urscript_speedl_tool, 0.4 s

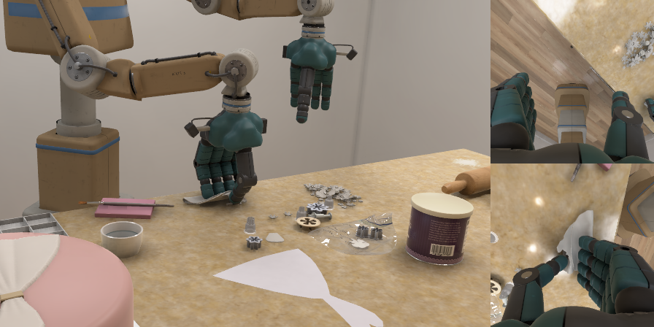R -9 429 1185, -2 100 4, -54 -5 84, 20, tips 0 -23 179, 43 23 183, 14 23 183, -14 22 183, -43 23 183. L 178 301 1503, 0 100 0, -21 0 -98, 156, tips 0 97 180, 43 -93 183, 14 -93 183, -14 -93 183, -43 -93 183. Camera 456, 2 30 95, 100 -6 0

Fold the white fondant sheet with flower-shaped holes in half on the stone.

speedl(in_tool([0.002, -0.015, -0.005, 0.00, 0.00, 0.00]), a=5) # right
rq_move(175) # right
set_thumb([0.000, -0.024, -0.002]) # right
set_index([0.000, 0.016, 0.000]) # right
set_middle([0.000, 0.008, -0.001]) # right
set_ring([0.000, 0.016, 0.000]) # right
set_little([0.000, 0.008, -0.001]) # right
speedl(in_tool([0.000, 0.000, 0.000, 0.00, 0.00, 0.00]), a=5) # left
rq_move(0) # left
set_thumb([0.000, 0.000, 0.000]) # left
set_index([0.000, 0.000, 0.000]) # left
set_middle([0.000, 0.000, 0.000]) # left
set_ring([0.000, 0.000, 0.000]) # left
set_little([0.000, 0.000, 0.000]) # left
